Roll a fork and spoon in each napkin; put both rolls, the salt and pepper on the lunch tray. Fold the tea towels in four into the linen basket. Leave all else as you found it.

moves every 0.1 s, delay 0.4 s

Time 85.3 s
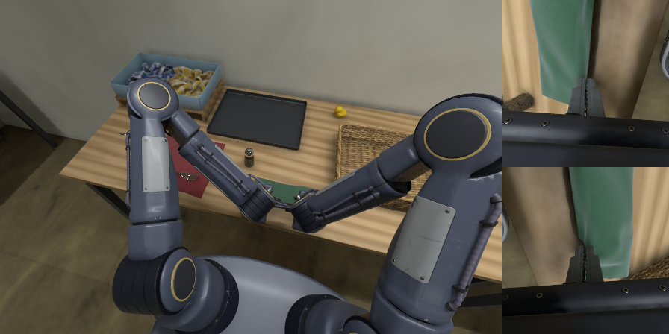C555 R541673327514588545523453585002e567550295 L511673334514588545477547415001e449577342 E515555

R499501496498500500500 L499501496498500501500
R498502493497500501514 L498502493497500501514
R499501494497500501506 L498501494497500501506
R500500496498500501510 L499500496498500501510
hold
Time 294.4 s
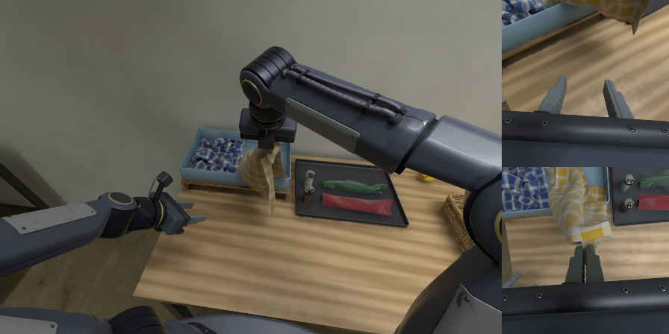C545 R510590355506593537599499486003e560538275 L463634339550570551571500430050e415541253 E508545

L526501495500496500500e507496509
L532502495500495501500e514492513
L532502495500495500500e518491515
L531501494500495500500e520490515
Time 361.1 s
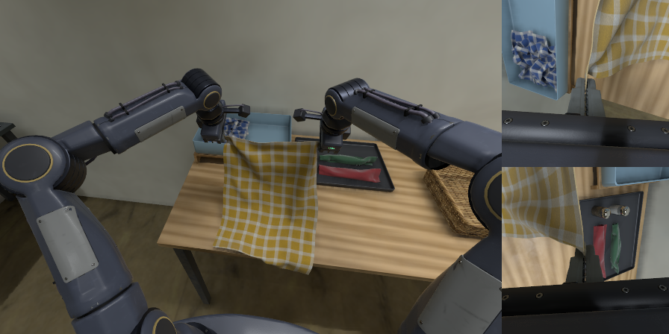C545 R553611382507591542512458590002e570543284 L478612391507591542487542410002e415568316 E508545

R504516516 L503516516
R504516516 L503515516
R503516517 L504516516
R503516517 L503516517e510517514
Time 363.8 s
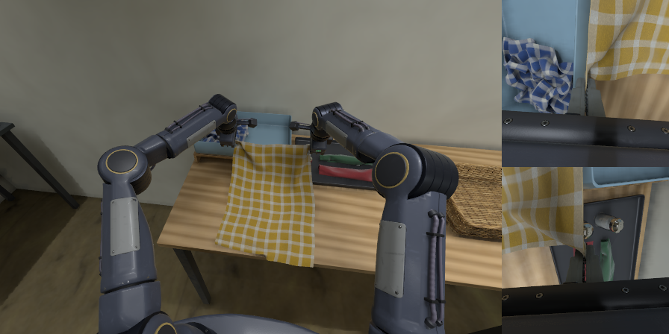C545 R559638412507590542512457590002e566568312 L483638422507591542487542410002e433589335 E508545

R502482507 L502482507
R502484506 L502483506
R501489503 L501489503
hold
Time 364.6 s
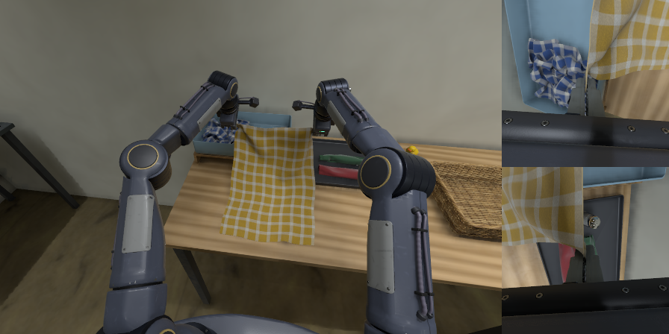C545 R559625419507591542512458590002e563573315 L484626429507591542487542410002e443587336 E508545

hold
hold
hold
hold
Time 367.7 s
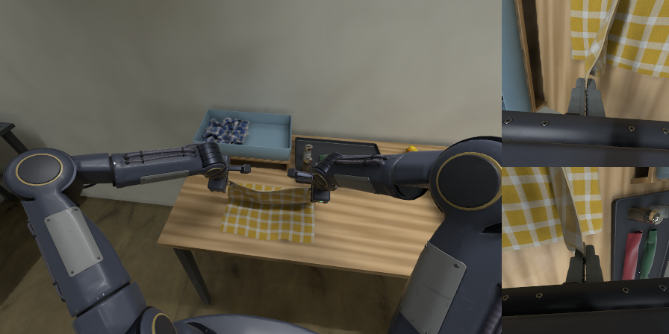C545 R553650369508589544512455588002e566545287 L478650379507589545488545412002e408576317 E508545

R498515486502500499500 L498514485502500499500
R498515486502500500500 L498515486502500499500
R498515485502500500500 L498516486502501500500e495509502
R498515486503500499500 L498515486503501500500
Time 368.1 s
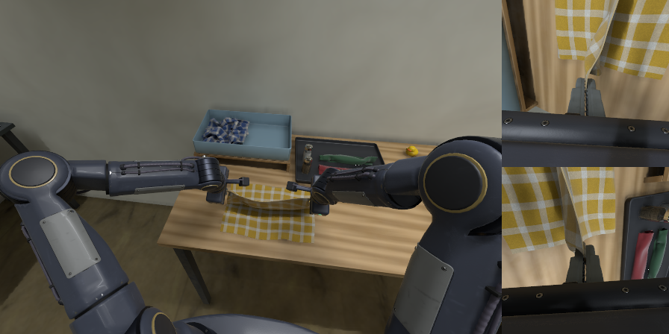C545 R552656362508588547512453587002e558543286 L476656371508588547488548413002e405576315 E508545

R498515486 L497515486503500500500
R498514486502500499500 L498515486502500499500
R499515486503500500500 L499515486502500500500
R498517486504500500500 L498516486503500500500
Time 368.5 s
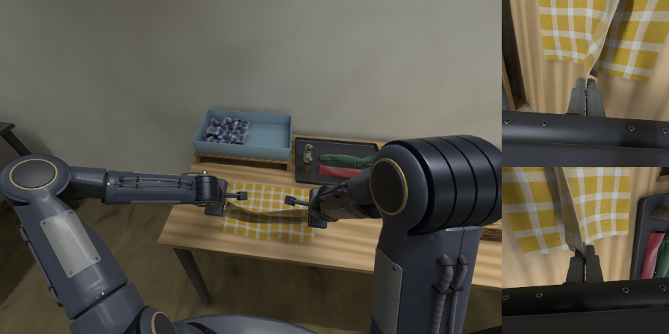C545 R551663356508586550512450586002e539545287 L475663366509586550487551415002e403579315 E508545

R498518487504500499500 L498518486504500500500
R499519488503500499500 L498519487504500499500
R499518489503500499500 L499518488503500499500
R500511492 L500511492502500500500
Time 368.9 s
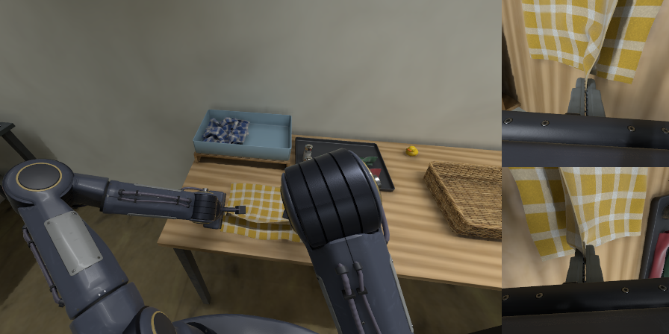C545 R550670350509584553512446584002e516554288 L474670360509584553488554416002e402583316 E508545

R501504496501499500500
hold
hold
R500499499
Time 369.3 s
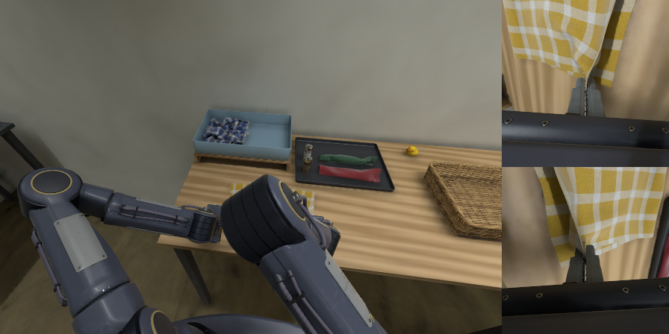C545 R550677346510582556511443581002e503566290 L474678356510582557489557419002e401591318 E508545

hold
hold
hold
R501499499500500500514 L501499499500500500514
R501498499500500500516 L501498499500500500516
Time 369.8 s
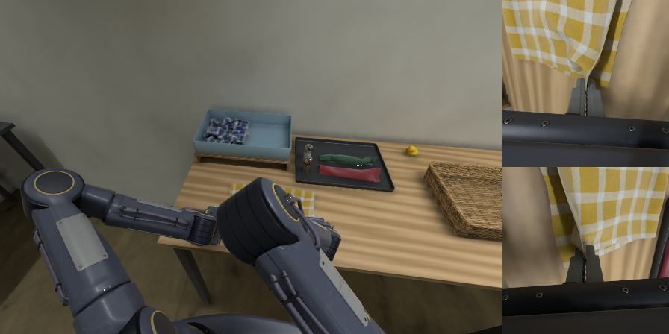C545 R550677346510582556510443581002e503567290 L474678356510582557488557419002e400591319 E508545

hold
R502498499500500500518 L499497499500500500518
R508497498 L493496501e494497493
R515495497499500501507 L487494502499500500500e490491487
R519494497498500501500 L483494503498500500500e490487484
R519493497497501501509 L483493503497500501511e492483483
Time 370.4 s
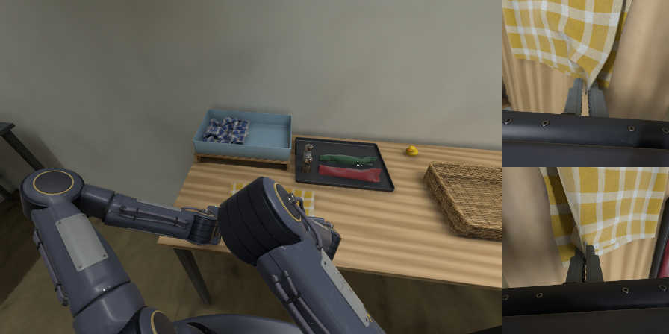C545 R550677346510582556510443582008e503566290 L474677356510582556488557419020e400590318 E508545

R515488500494501501500 L487488505494500502500
R509484503491500502510 L494482506492500502510
R506486503492500502500 L499482506493500501500
R505489503495500500500 L500488504495500500500
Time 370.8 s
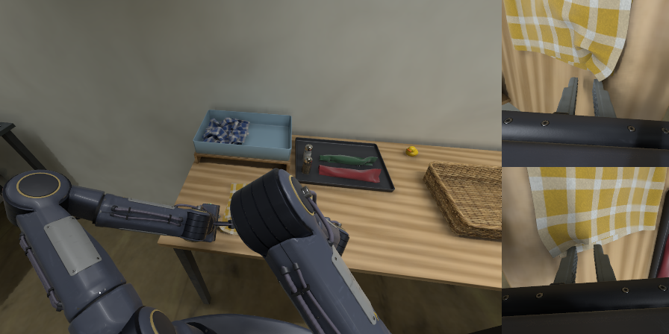C545 R556675345509583554511445583029e512561293 L468676357509583555488555418027e396585312 E508545

R503493502496500500500 L498490504496500501500
R502494502496500501500e582490495 L498491503496500501500
R505488505497500501509e588496489 L499489504495500501509
R508479506495500501500 L498485505493500501500
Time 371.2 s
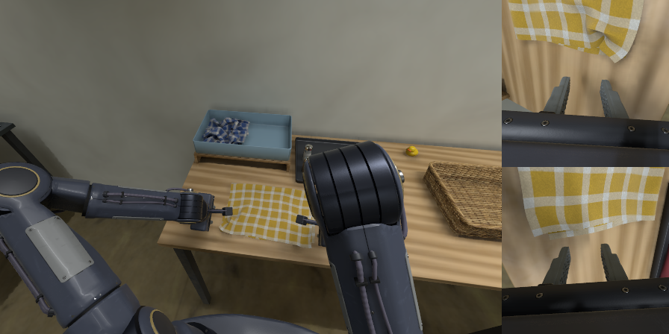C545 R559670346507589545512455588041e537547290 L465669360508588546487547412041e399575308 E508545

R506479505492500501500 L497482506493500501500
R502487502 L497488503495500501500
R499497499498499501500
hold
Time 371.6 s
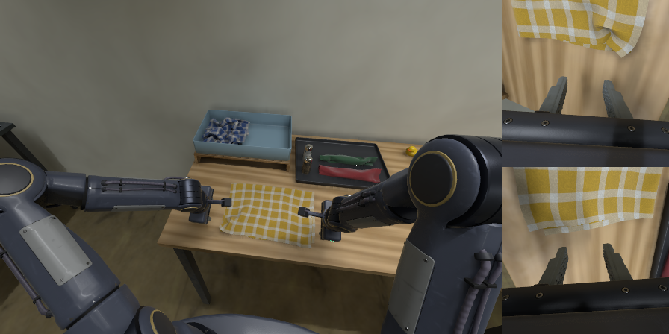C545 R560666348507591541513459590050e563544287 L464666361507591541487541410050e400572307 E508545

R500500499
R499500499500502501500 L503500501500498500504
R492501498499508503500 L511500509498492498500
R485501497499514504505 L519500516496486497500
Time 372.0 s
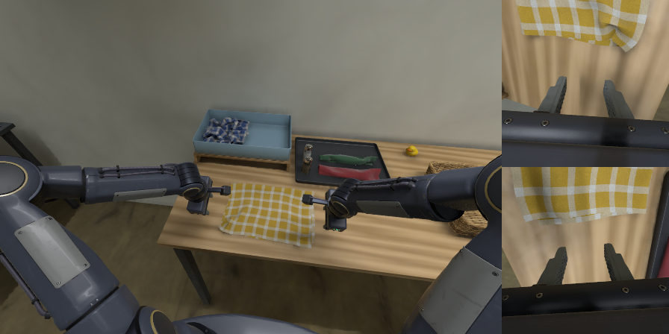C545 R562661350506594534513466593050e577545283 L463661363506594534486534407050e401570306 E508545

R481502497499517505500 L522500519495483497500
R481502496499517506500 L522501518495482497506
R482501496499517506500 L522500518495482496506
R482501496499517506500 L523500519495482496500
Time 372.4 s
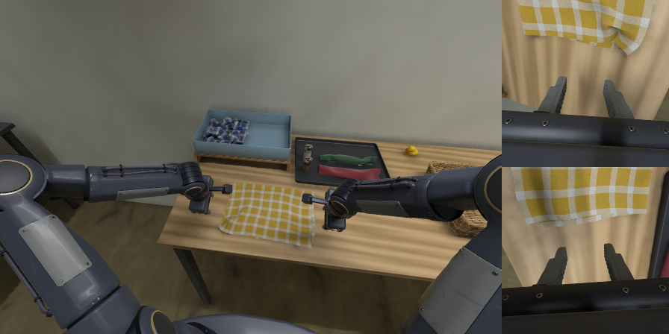C545 R560661350506594533521467592050e574545285 L466661366505595532494533406050e404572311 E508545

R482502496498517505500 L522500518495483497500e522515523
R482502497498517505500 L522501518496483497500e522516521
R481501497499517506500 L523500518496482496500
R481501496499517506500 L523500518495482496503
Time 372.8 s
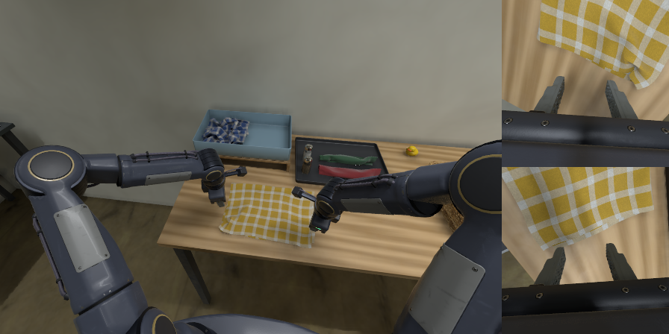C545 R551662348506595530546471584055e568545286 L475662375502597525521524405056e414577322 E508545

R482501496499517506500 L522500518495483497500
R482502497499517505500 L522501517496484497500
R481505499499517505500 L523504511497483498500
R481507500498517504500 L522507505497483499496
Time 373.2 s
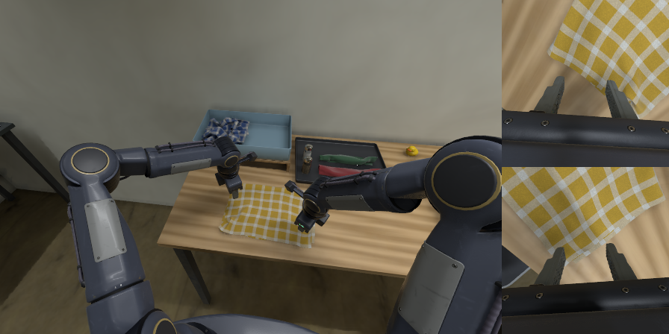C545 R543663347505596526569477569055e562545288 L485662383501598518547516413056e424583330 E508545

R482509500498516503500 L522509502497484499500
R481509501499516504500 L522509502497483499500
R481508501499517504500 L522509502498483499506e524514508
R481508501498517504500 L523508502498484499500
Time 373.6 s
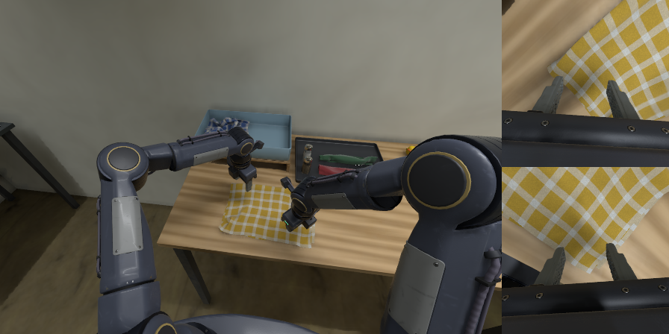C545 R535664347504597523585484550055e555546291 L495664389501599512568508427059e435587335 E508545

R481508501498516503500 L522508502497484500500
R482507501499516503500 L523508502497484500500
R481507501499516504500 L523509502497484499500
R482508501499516504500 L523509502498484499500
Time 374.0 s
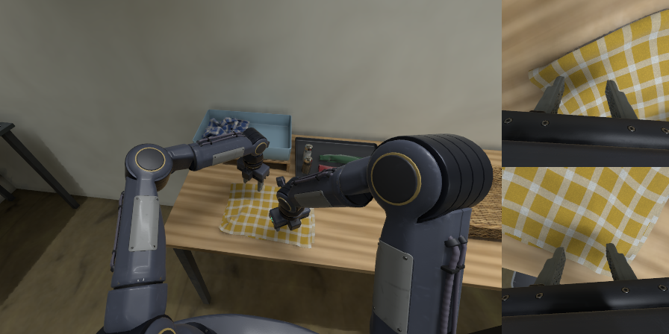C545 R527668348505598519596490527055e547549295 L504668390500600508584504446055e446592338 E508545

R481508501498517504500 L523509502498484499500
R483508501498515504500 L521508502498485499500
R489504500499509502500 L512504501498491500500
L504501499499497500500
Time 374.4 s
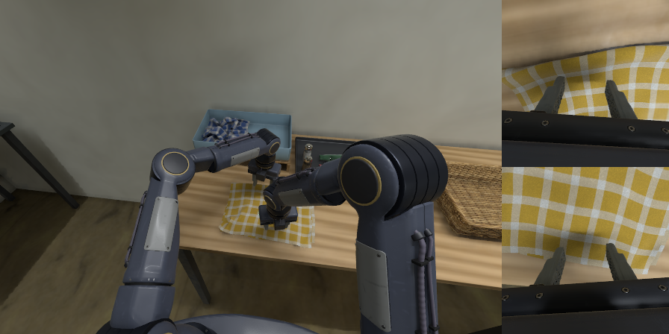C545 R520671348504599516600495506055e542551297 L513671392499600503594502465055e455596340 E508545

L500499499
hold
L500499499
hold
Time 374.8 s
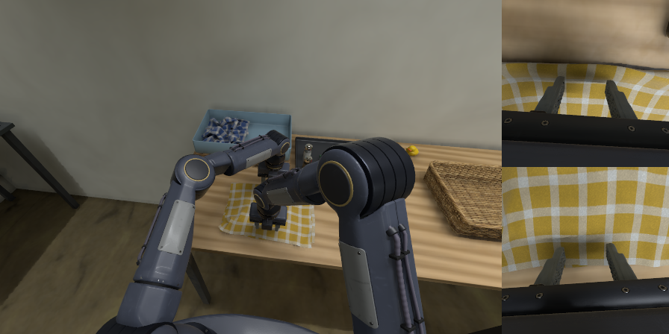C545 R513674349503599513599499485055e536554299 L521674393499600499599501484055e465601340 E508545

R501503499 L500503499
R501509499 L500509499
R501513499 L500513499
R500513500 L500514499
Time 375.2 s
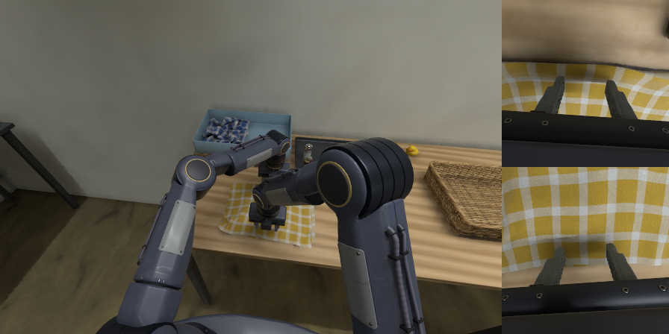C545 R513674349503599513599499485055e536554299 L521675393500600499599500484055e465601340 E508545

R500509500 L500510499
R500504499
L500502498
hold
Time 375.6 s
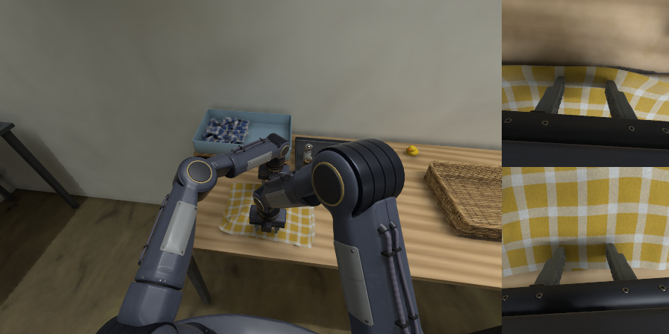C545 R514679349503599513599499486055e534557301 L521680393500600499599500484055e465603340 E508545

hold
R500502499500500500492 L500502499500500500492
hold
hold
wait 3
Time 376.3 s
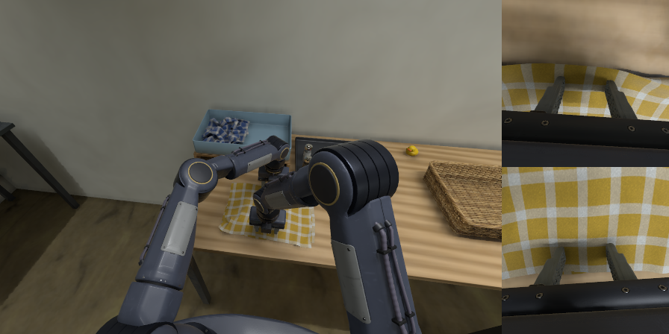C545 R514680350502599513599500486055e535557302 L521680393500600500599500485055e465604341 E508545

hold
hold
R501502498500500500492 L500502498500500500492
hold
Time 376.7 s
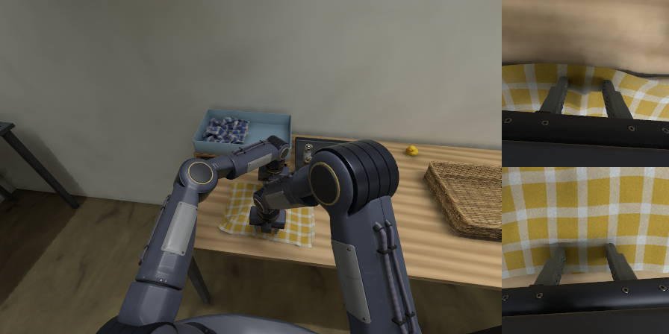C545 R514680350502599513599500486053e535558302 L521680393500600500599500485047e466604341 E508545

hold
L500502498500500500490
L500502498500500500490
hold
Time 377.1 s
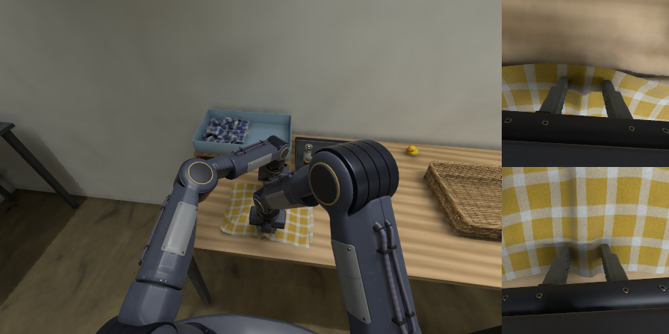C545 R514680350502599514599500486039e535557302 L521680393500600500599500485047e465604341 E508545

L500502499500500500509
hold
hold
hold
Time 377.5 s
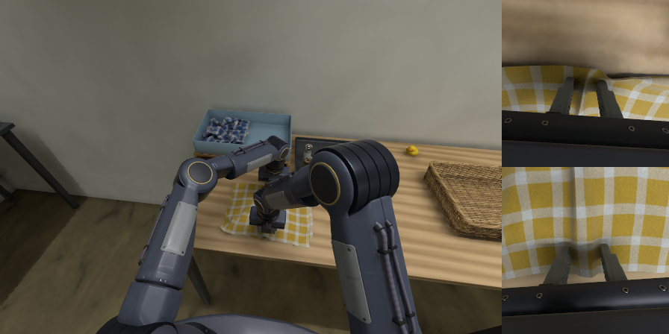C545 R514680349502599514599500486039e535557302 L521680393500600500599500485030e465604341 E508545

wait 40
R500502499500500500490 L499502498500500500492
R500502499500500500490
R501502498500500500490
L500502499
hold
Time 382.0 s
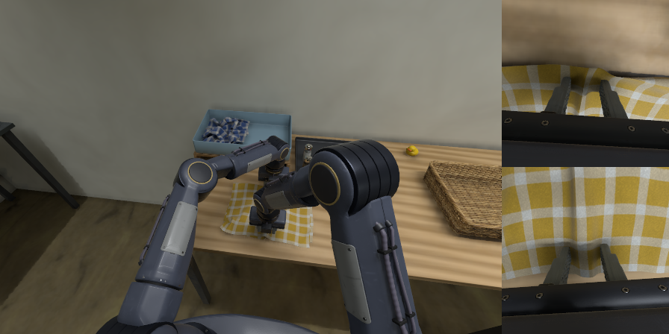C545 R514680349502599514599500486039e535557302 L521680393500600500599500485039e465604341 E508545

R500502499
R500502499500500499494 L500502499500500500492
hold
R500502499500500500500
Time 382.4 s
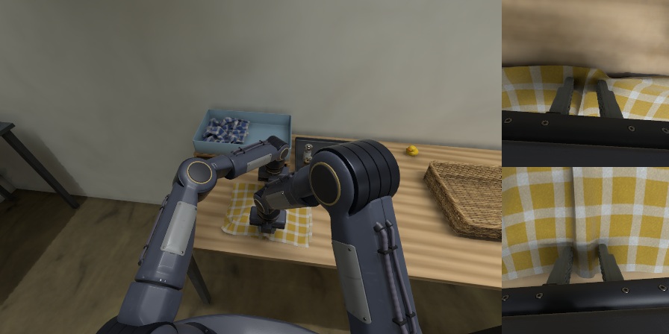C545 R514680349502599514599500486030e535557302 L521680393500600500599500485031e465604341 E508545

R500502499500500500497
hold
hold
R501502498500500500494 L500502499500501501490
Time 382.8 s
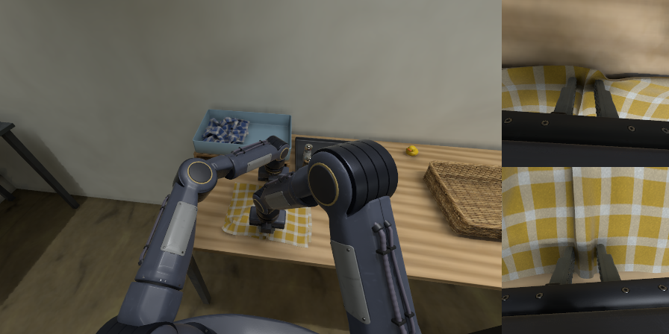C545 R514680350503599514599499486024e534557302 L521680393500600500599500485024e465604341 E508545

L500502499500501501490
L500502498500500500490
hold
hold
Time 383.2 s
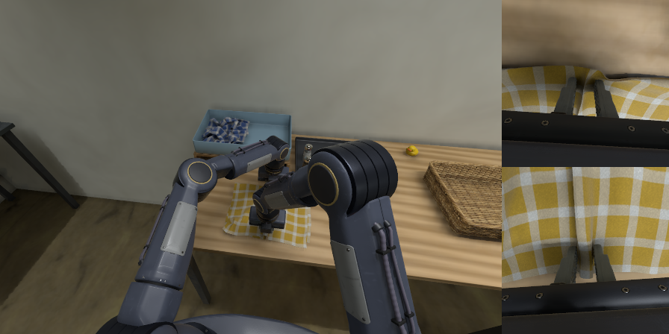C545 R513680350503599514599499486021e534557302 L521680393500600500599500485024e465604341 E508545

R500502498500500500492 L499502499500500500494
hold
R500502499
R500502499500500500494 L500502499500500501495
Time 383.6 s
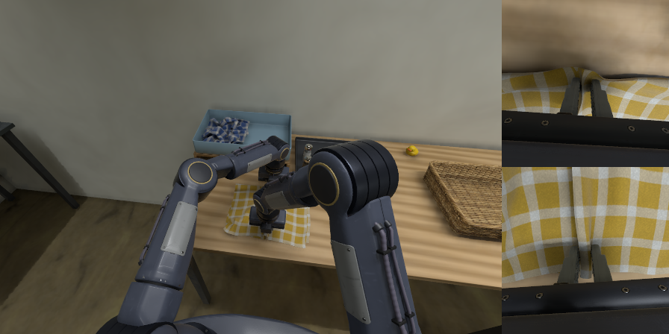C545 R514680349502599514599500486016e534557302 L521680393500600500599500485014e465604341 E508545

R500502498500500500494
R500502498500500500495
R499502498500500500495
hold
